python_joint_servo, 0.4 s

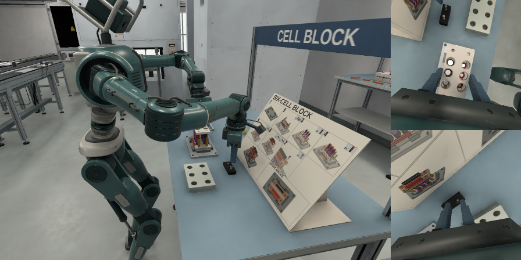R joints 74 59 -82 97 -99 85 -116, 468 -318 64, 0 0 -100, -44 -90 0, 22. L joints 91 13 -99 101 -89 59 -2, 386 -97 111, 0 -38 -93, -100 0 0, 61. Torso joints 431. Base. Camera 208 -950 484, 16 89 -42, 98 -18 -1
right.servo_j([1.290, 1.037, -1.430, 1.701, -1.727, 1.484, -2.027])
right.gripper.move(0.022)
left.servo_j([1.596, 0.219, -1.730, 1.759, -1.557, 1.028, -0.043])
left.gripper.move(0.061)
torso.move(0.431)
base.move(0.000, 0.000, 0.000)

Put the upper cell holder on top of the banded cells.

right.servo_j([1.278, 1.041, -1.434, 1.702, -1.734, 1.471, -2.028])
left.servo_j([1.594, 0.222, -1.733, 1.759, -1.560, 1.025, -0.044])
left.gripper.move(0.052)
